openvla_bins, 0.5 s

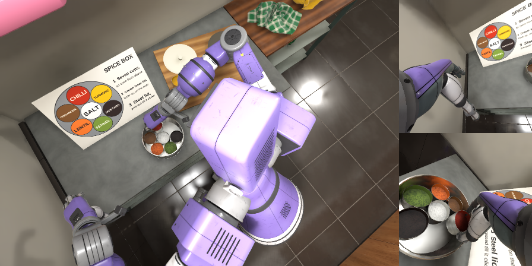R -198 -41 1018, -16 8 98, -83 52 -18, 33, tips 15 13 124, 15 78 125, 6 44 63, -10 43 56. L -316 222 685, -5 25 97, 84 54 -9, 96, tips 15 12 123, 21 -106 124, 4 -106 125, -13 -107 122. Base. Camera 1060, 5 -25 -97

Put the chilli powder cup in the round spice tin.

127 131 137 128 128 128 48 128 128 128 128 128 128 128 128 128 128 128 128 128 128 128 128 128 128 255 128 128 128 128 128 128 128 128 128 128 128 128 128 128 128
